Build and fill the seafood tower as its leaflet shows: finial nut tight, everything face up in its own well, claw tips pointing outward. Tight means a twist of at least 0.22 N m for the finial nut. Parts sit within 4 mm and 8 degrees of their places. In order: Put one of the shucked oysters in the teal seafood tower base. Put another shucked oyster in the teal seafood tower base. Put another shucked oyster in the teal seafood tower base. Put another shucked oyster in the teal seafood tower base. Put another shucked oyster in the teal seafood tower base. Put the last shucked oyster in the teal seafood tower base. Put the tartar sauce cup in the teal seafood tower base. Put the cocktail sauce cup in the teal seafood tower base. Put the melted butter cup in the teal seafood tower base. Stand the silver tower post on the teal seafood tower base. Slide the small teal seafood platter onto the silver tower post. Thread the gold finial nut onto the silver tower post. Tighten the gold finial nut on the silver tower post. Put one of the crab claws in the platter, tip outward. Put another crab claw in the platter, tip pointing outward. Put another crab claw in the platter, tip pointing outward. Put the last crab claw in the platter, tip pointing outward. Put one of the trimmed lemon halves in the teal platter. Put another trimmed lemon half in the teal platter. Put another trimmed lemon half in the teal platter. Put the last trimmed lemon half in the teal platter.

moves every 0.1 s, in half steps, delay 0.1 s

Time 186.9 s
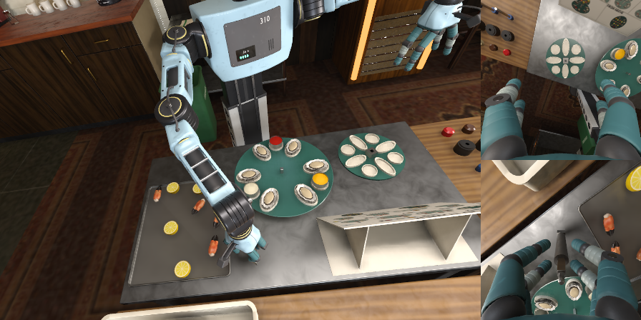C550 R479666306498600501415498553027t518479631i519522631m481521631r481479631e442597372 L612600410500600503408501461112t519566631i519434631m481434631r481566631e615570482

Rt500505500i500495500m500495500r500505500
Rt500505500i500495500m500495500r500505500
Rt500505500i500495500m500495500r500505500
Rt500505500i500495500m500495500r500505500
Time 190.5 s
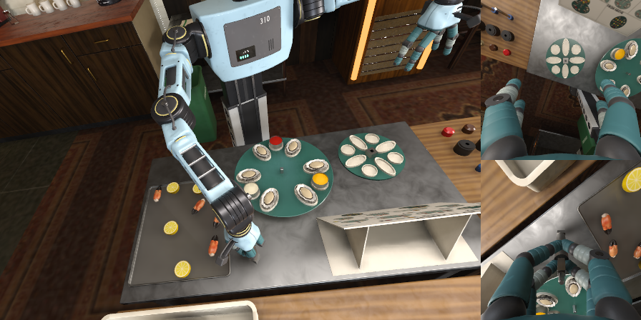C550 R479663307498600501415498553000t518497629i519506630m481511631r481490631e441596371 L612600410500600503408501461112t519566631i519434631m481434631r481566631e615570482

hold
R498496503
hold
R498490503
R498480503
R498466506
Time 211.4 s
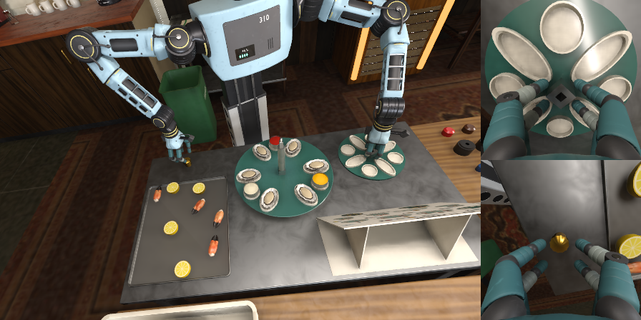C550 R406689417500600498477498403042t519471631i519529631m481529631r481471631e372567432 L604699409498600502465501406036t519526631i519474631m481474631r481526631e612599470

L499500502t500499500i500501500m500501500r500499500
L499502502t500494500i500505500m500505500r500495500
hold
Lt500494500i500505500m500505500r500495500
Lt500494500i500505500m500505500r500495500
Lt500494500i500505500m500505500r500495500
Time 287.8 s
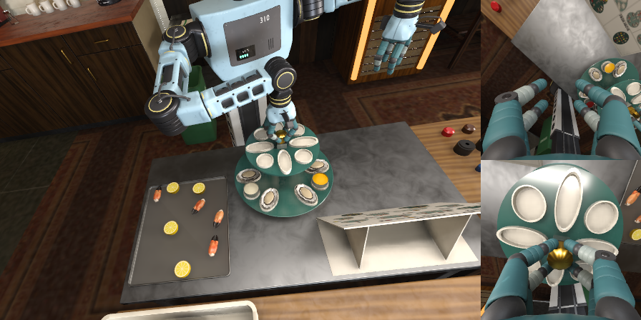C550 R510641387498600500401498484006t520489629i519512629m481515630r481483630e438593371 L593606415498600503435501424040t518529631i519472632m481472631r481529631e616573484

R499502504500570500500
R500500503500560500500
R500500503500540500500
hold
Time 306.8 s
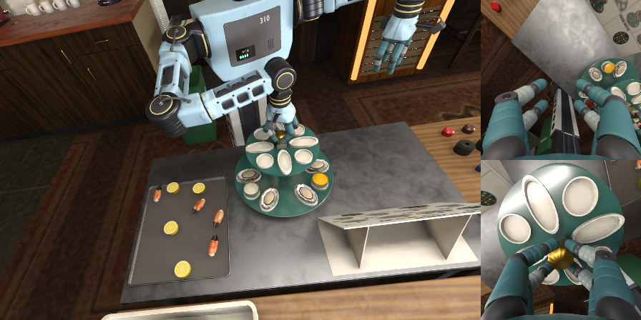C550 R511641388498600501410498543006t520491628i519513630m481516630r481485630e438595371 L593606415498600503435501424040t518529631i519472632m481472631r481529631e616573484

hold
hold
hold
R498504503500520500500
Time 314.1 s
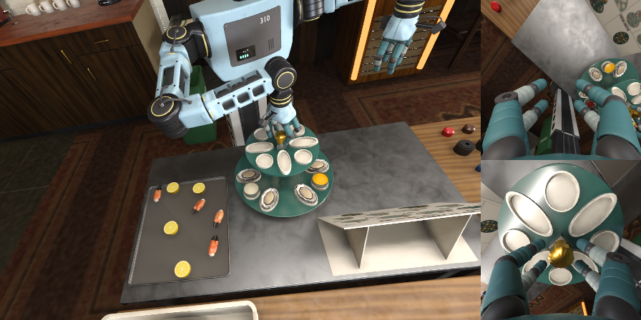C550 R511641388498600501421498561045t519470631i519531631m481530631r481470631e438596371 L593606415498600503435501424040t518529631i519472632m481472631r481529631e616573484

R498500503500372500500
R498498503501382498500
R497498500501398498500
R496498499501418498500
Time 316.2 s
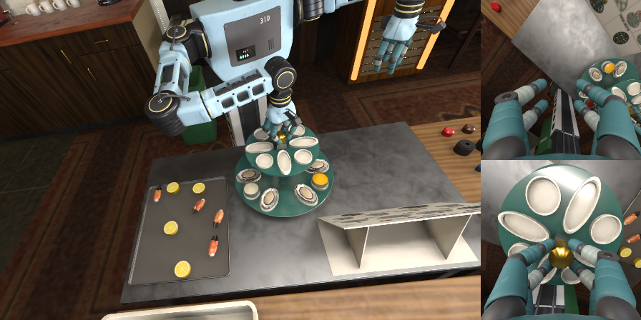C550 R511641386498600499411498455018t519484632i519518631m481519631r481482631e438593371 L593606415498600503435501424040t518529631i519472632m481472631r481529631e616573484

Rt500521489i500470483m500470484r500530483
Rt499517492i500473486r500529484
Ri500474486
R496500502500508500500
R498504503500524500500
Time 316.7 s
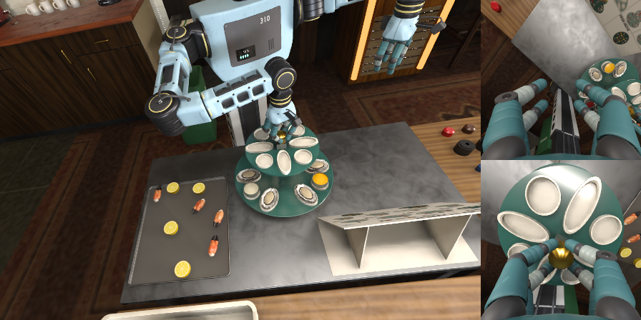C550 R511641386498600499411498455008t520489629i519513630m481516630r481484630e438593371 L593606415498600503435501424040t518529631i519472632m481472631r481529631e616573484

R498506503500528500500
R499506502500522500500t499518491i500471483m500468482r500532481
Rt499520489i500467479m500465478r500535477
Rt498523487i500464476m500462475r500538474
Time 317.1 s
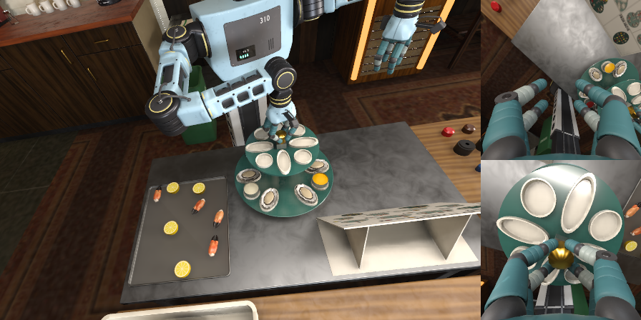C550 R511641387498600499406498466008t520489629i519513630m481516630r481485630e438594371 L593606415498600502435501424040t518529631i519472632m481472631r481529631e616573484

hold
R496504502t498522488
R496504502500502500500m500463476r500537475
R496504502500516500500
R498504503500528500500
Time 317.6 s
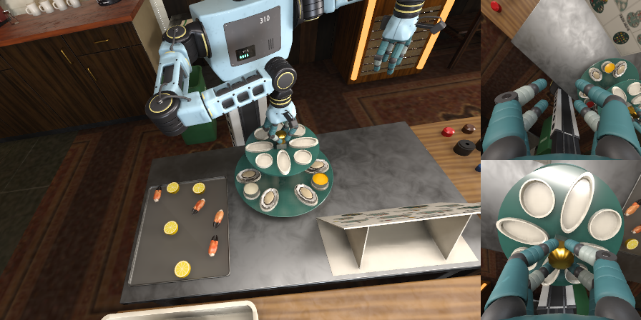C550 R511642387498600499405498468007t520489629i519513629m481515630r481485630e438594371 L593606415498600503435501424040t518529631i519472632m481472631r481529631e616573484

R498504503501526498500
hold
R497504500500508500500
R497504500500504500500
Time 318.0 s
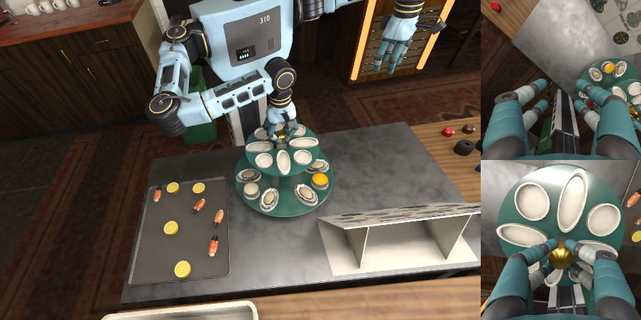C550 R511642387498600499402498480007t520489629i519513629m481515630r481485630e438594371 L593606415498600503435501424040t518529631i519472632m481472631r481529631e616573484

hold
R498504503
R498504503500508500500
R498504503500524500500
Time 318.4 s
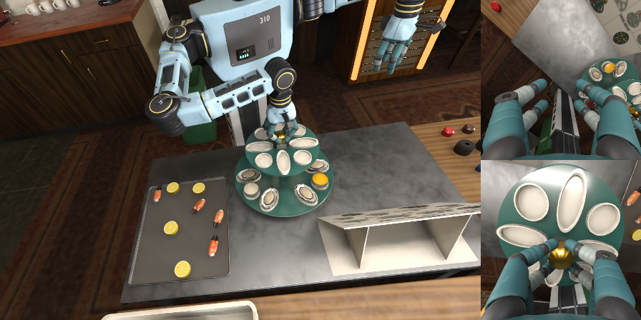C550 R511642387498600499402498481007t520489629i519513629m481515630r481485630e438594371 L593606415498600502435501424040t518529631i519472632m481472631r481529631e616573484

R498504503500530500500i501465476m501463475r501537474
hold
hold
hold
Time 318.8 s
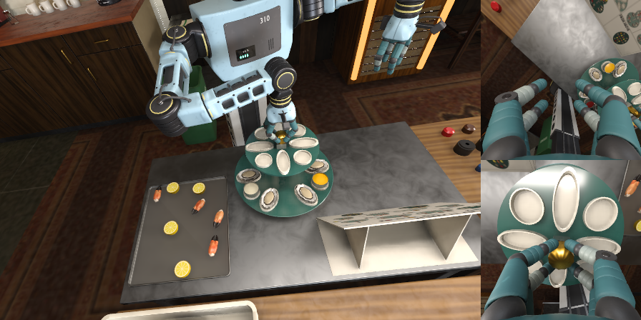C550 R511642387498600499400498494007t520489629i519513629m481515630r481485630e438594371 L593606415498600503435501424040t518529631i519472632m481472631r481529631e616573484

hold
R498504503501518498500t498521489i501465476m501463475r501537474
R498504503501530498500
R498504503500528500500i501465477m501463475r501537474
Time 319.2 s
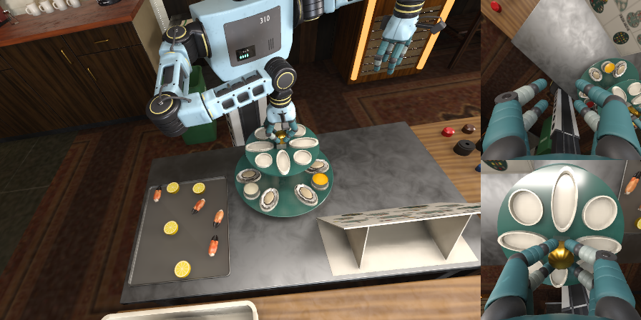C550 R511642387498600500400498499007t520489629i519513629m481515630r481485630e438594371 L593606415498600503435501424040t518529631i519472632m481472631r481529631e616573484

R498504503500518500500i501465477m501463475r501537474
Ri501465477m501463475r501537474
Ri501465477m501463475r501537474
Ri501465477m501463475r501537474
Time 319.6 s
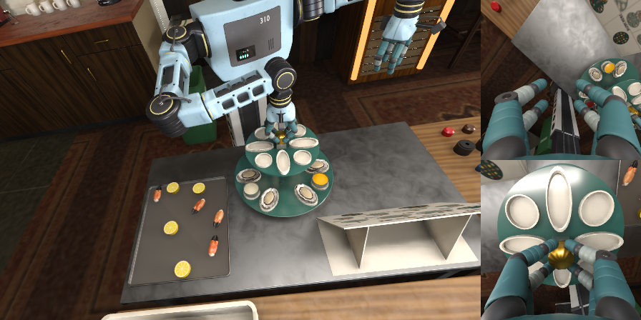C550 R511642387498600500400498508007t520489629i519513629m481515630r481485630e438595371 L593606415498600503435501424040t518529631i519472632m481472631r481529631e616573484

Ri501465477m501463475r501537474
R498504503500500500500i501465477m501463475r501537474
R498502503500496500500i502465477m501463475r501537474
R498500503500492500500i502465477m502463475r501537474
R498500503501488498500i502465477m502463475r502537474
R498500503501488498500i502465477m502463475r502537474
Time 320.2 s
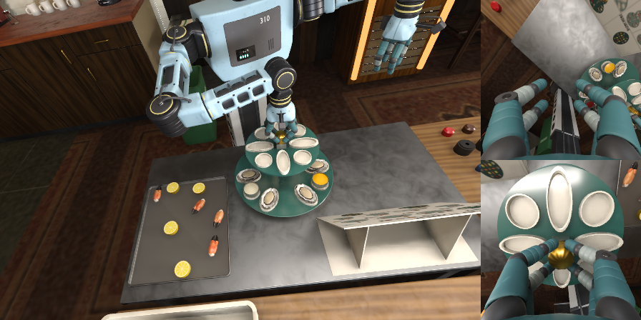C550 R511642387498600499400498506007t520489629i519513629m481515630r481485630e438595371 L593606415498600503435501424040t518529631i519472632m481472631r481529631e616573484

Ri502465477m502463475r502538474
Ri502465477m502463475r502538474
R499500502i502465477m502463475r502538474
Ri502465477m502463475r502538474
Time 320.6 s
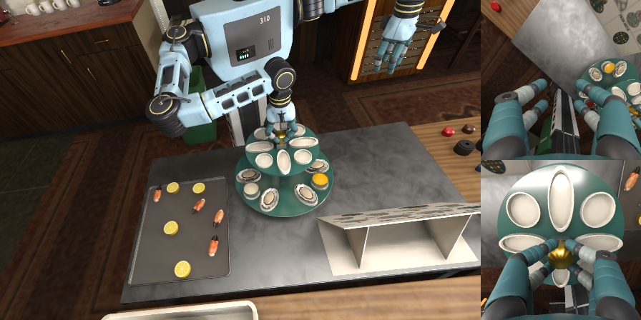C550 R511641387498600500400498501007t520489629i519513629m481515630r481485630e438595371 L593606415498600503435501424040t518529631i519472632m481472631r481529631e616573484

Ri502465477m502463475r502538474
Rt499516493i502472484m502471483r502530482
R499498502t499505498i501490496m501489496r501511496
Rt500499500i500501500m500501500r500499500
R498498503t500497500i500503500m500503500r500497500
Rt500495500i500504500m500505500r500496500
Rt499482501i500516500m500515500r500485500
Rt499479501i500518500m500517500r500483500
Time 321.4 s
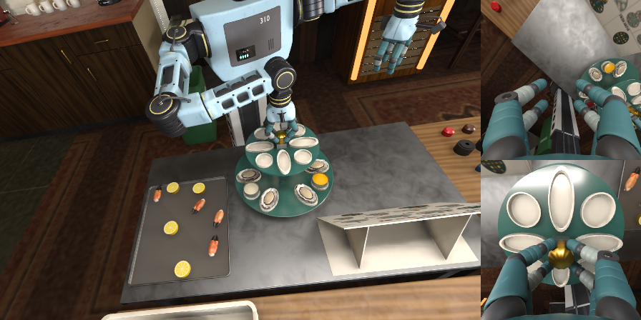C550 R511641387498600500400498501014t521486629i519517630m481519630r481481630e438595371 L593606415498600503435501424040t518529631i519472632m481472631r481529631e616573484

Rt498485501i500517500m500512500r500488500
Rt499495501i500506501m500504501r500496501
Ri500500501m500499501
hold
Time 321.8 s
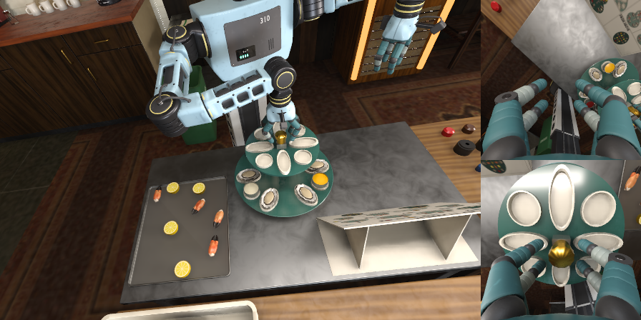C550 R511641387498600500400498501049t519468631i519533631m481532631r481468631e438595371 L593606415498600503435501424040t518529631i519472632m481472631r481529631e616573484

Rr500501500
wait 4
R497500500
hold
hold
R497488500
R496476502
R496456502
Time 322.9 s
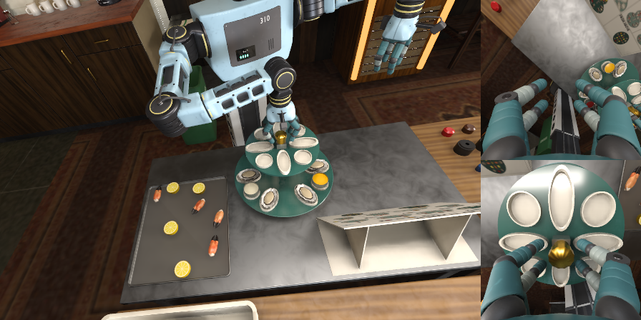C550 R511641387498600500400498501046t519469631i519531631m481531631r481469631e438595371 L593606415498600503435501424040t518529631i519472632m481472631r481529631e616573484

R492442497
R474438478
R454446454i500501500m500501500r500499500
R434468437
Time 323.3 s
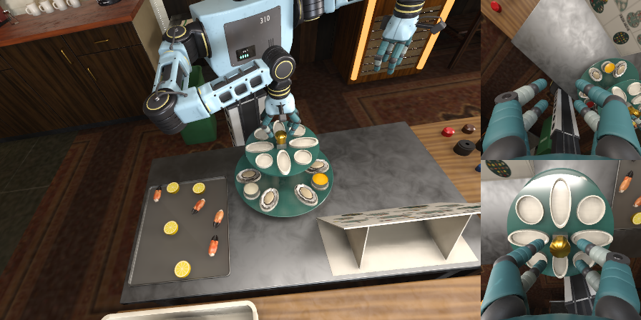C550 R509631385499600500400499501046t519469631i519531631m481531631r481469631e435590371 L593606415498600503435501424040t518529631i519472632m481472631r481529631e616573484

R422490426t500499500
R418504423
R416512422r500499500
R417512420
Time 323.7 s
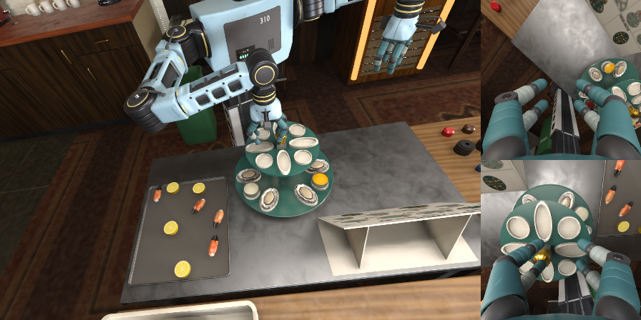C550 R498629375499600500400499501047t519468631i519532631m481532631r481468631e424589372 L593606415498600503435501424040t518529631i519472632m481472631r481529631e616573484

R417514420t500499500i500501500m500501500
R415516419
R414522418
R418532423499502502500
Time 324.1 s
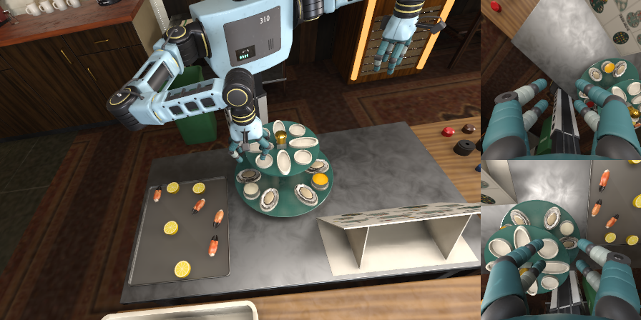C550 R485632361499600500400499500049t519467631i519532631m481532631r481468631e412589376 L593606415498600502435501424040t518529631i519472632m481472631r481529631e616573484

R423544429499504502500e459500522
R429558434499506502500
R434568437497508500500
R437576440497508500500
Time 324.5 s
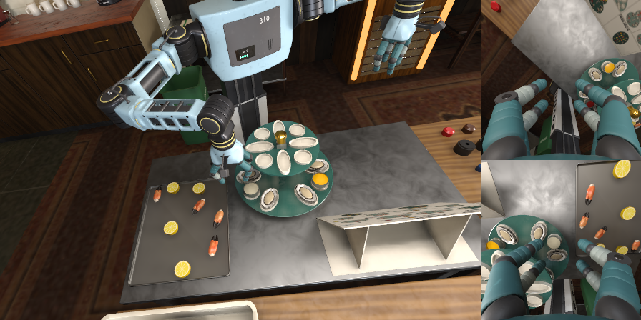C550 R471639348498600501400498502049t519467631i519532631m481532631r481468631e404589380 L593606415498600503435501424040t518529631i519472632m481472631r481529631e616573484

R438578443497508500500
R438582445497508500500
R438582445497508500500
R439582444498508499500
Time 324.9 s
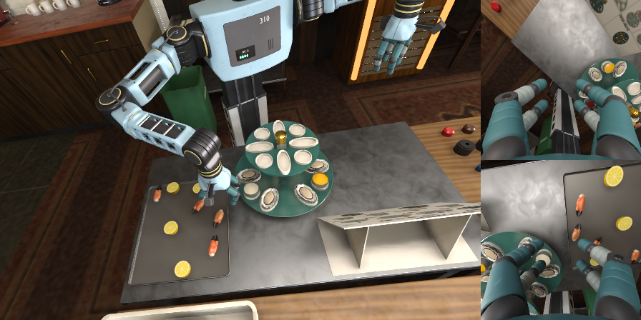C550 R461652338498600501400498507049t519467631i519533631m481533631r481468631e401592383 L593606415498600502435501424040t518529631i519472632m481472631r481529631e616573484

R442582443498508499500
R445584446497508500500
R449584451497508500500
R460588463
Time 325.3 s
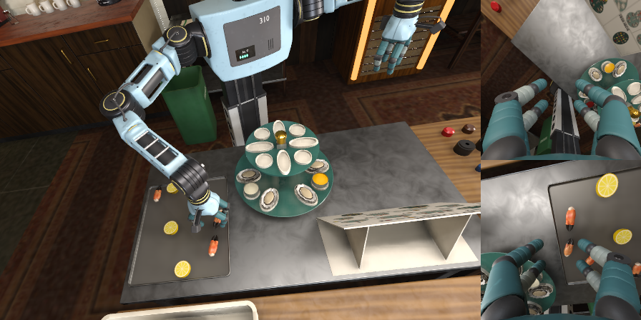C550 R451666328499600501401499511049t519467631i519533631m481533631r481468631e402596383 L593606415498600502435501424040t518529631i519472632m481472631r481529631e616573484

R472588474497504500500
R484584488
R492574497
R498558503
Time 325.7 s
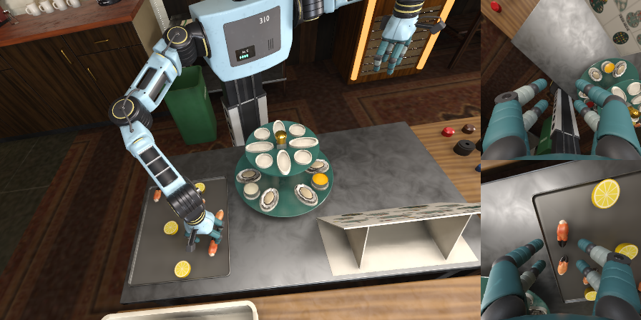C550 R445680322498600501401498514049t519467631i519533631m481533631r481468631e405601382 L593606415498600503435501424040t518529631i519472632m481472631r481529631e616573484

R500542503
R500524503
R500510503
hold
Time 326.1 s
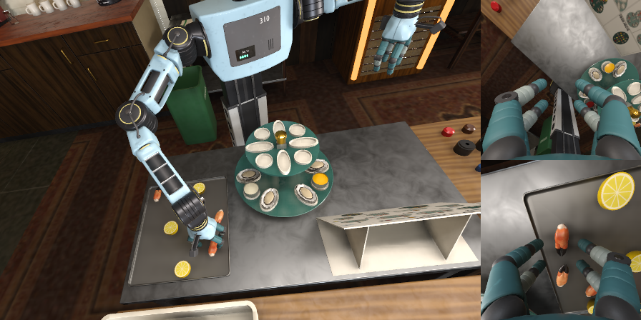C550 R445689322498600500401498514049t519467631i519533631m481533631r481468631e408604382 L593606415498600503435501424040t518529631i519472632m481472631r481529631e616573484

hold
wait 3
R503498502
hold
hold
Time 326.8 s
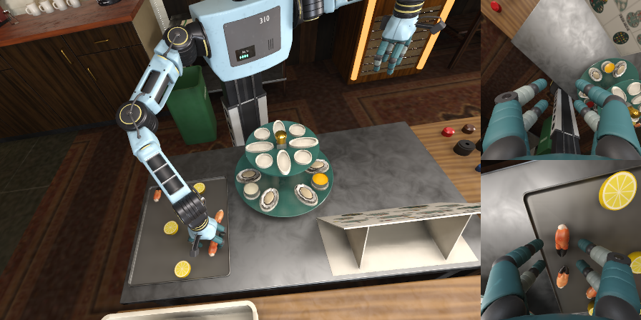C550 R445689322498600500401498514049t519467631i519533631m481533631r481468631e408604382 L593606415498600503435501424040t518529631i519472632m481472631r481529631e616573484

hold
hold
R499508502500502500500
R496520502t500501500i500499500m500499500
R496534502
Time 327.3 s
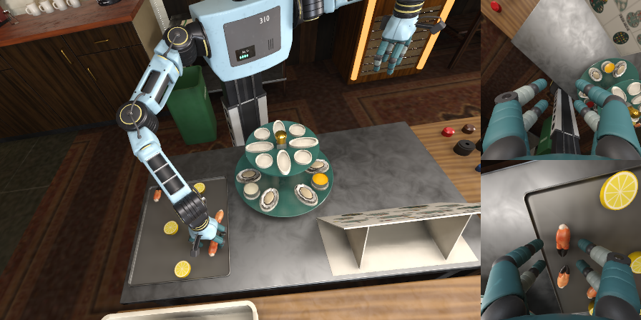C550 R445689322498600500401498514049t519467631i519533631m481533631r481468631e408605382 L593606415498600503435501424040t518529631i519472632m481472631r481529631e616573484

R494544501500502500500
R497546500
R497542500
R499534502
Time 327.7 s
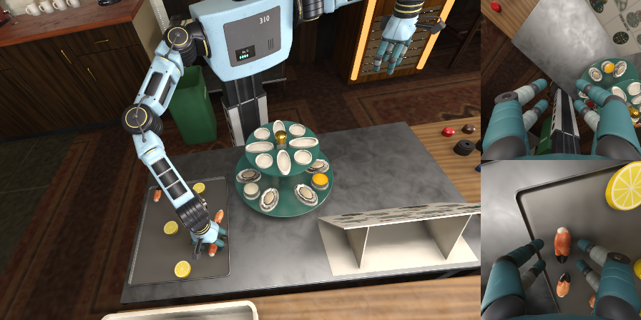C550 R445697322498600500401498516048t519468631i519532631m481532631r481468631e412608382 L593606415498600503435501424040t518529631i519472632m481472631r481529631e616573484

R499526504
R500516503
hold
hold
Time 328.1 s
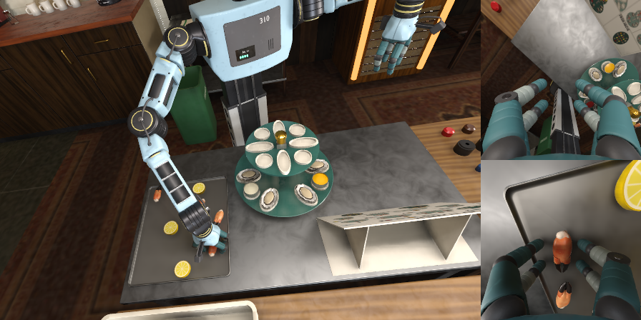C550 R445701322498600500401498516048t519468631i519532631m481532631r481468631e414610382 L593606415498600503435501424040t518529631i519472632m481472631r481529631e616573484

Rt500505500i500495500m500495500r500505500
hold
Rt500505500i500495500m500495500r500505500
Rt500505500i500495500m500495500r500505500
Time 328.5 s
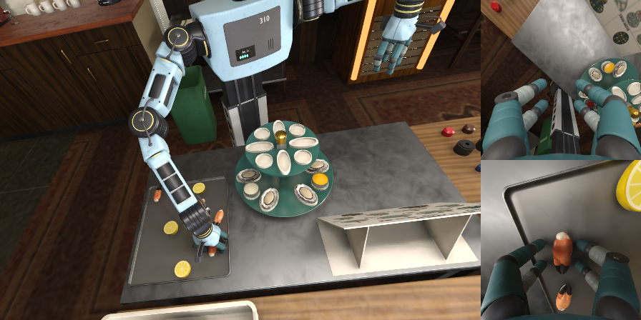C550 R445702322498600500401498516042t519471631i519529631m481529631r481470631e414610382 L593606415498600503435501424040t518529631i519472632m481472631r481529631e616573484

Rt500505500i500495500m500495500r500505500
Rt500505500i500495500m500495500r500505500
Rt500505500i500495500m500495500r500505500
Rt500505500i500495500m500495500r500505500
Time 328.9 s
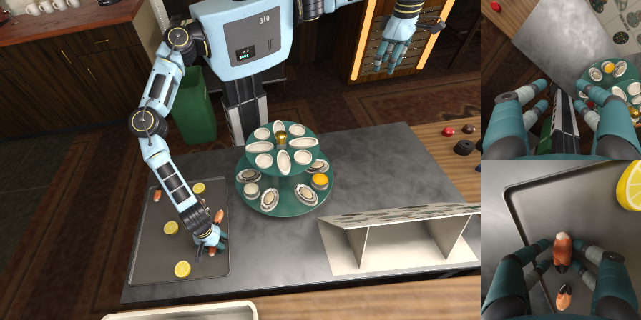C550 R445702322498600500401498516031t519477631i519524631m481524631r481476631e414610382 L593606415498600503435501424040t518529631i519472632m481472631r481529631e616573484

Rt500505500i500495500m500495500r500505500
Rt500505500i500495500m500494500r500505500
Rt500500499i500500499m500499500r500502500
Rt500505498i500493498m500493498r500506498
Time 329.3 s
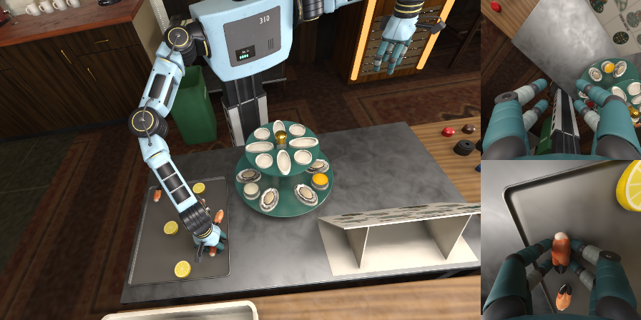C550 R445702322498600500401498516023t519481632i519520632m481520632r481480632e414610382 L593606415498600503435501424040t518529631i519472632m481472631r481529631e616573484

Rt500509496i500487495m500487495r500512495
Rt500512496i500482494m500482493r500517494
Rr500516494
hold
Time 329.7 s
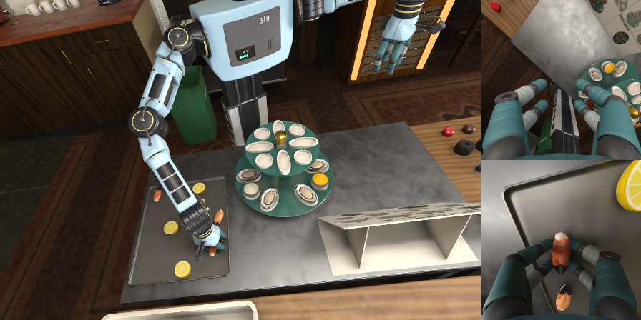C550 R445702322498600500401498516020t519483630i519519631m481518631r481482631e414610382 L593606415498600503435501424040t518529631i519472632m481472631r481529631e616573484

hold
R499488502
R498478503
R498462503
R501446506
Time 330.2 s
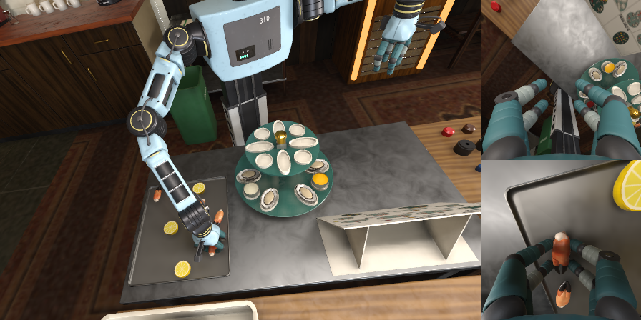C550 R445700322498600500401498516020t519483630i519519631m481518631r481482631e413610382 L593606415498600503435501424040t518529631i519472632m481472631r481529631e616573484

R505426506500504500500
R515412511500508500500
R528402520500514500500
R540400529503522500500
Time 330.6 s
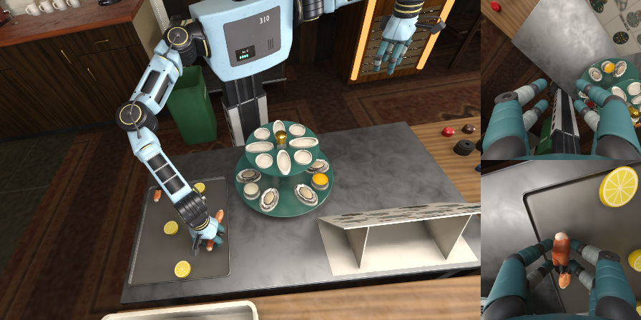C550 R446688323498600499402498518020t519483630i519519631m481518631r481482631e408605382 L593606415498600503435501424040t518529631i519472632m481472631r481529631e616573484

R550402536503526500500e485464497
R557406541503530500500
R559408545503532500500
R556408545503534500500
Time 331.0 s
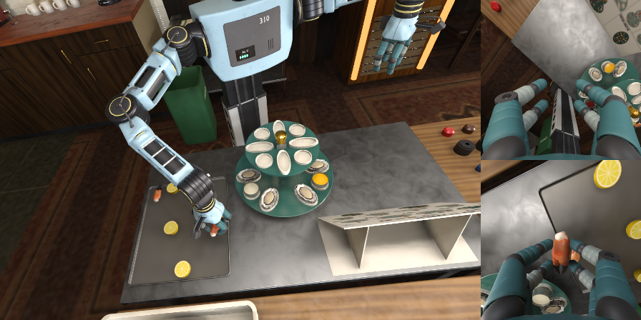C550 R455672329498600500406499533020t519483630i519519631m481518631r481482631e404599382 L593606415498600503435501424040t518529631i519472632m481472631r481529631e616573484

R557408544502534501500
R557406541500532500500
R558406539502532501500
R559408541503532500500
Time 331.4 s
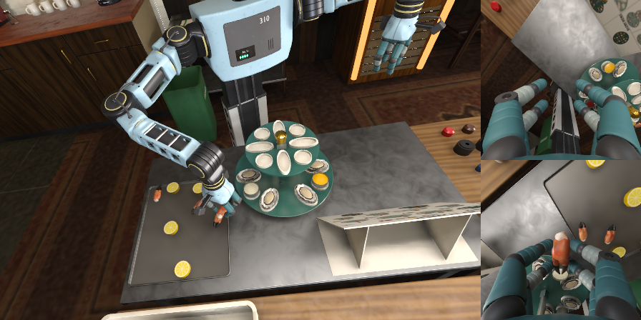C550 R464656336498600500414499550020t519483630i519519631m481518631r481482631e403595381 L593606415498600503435501424040t518529631i519472632m481472631r481529631e616573484

R562412545503534500500
R564418551503534500500
R569430558500536500500
R574440561500536500500
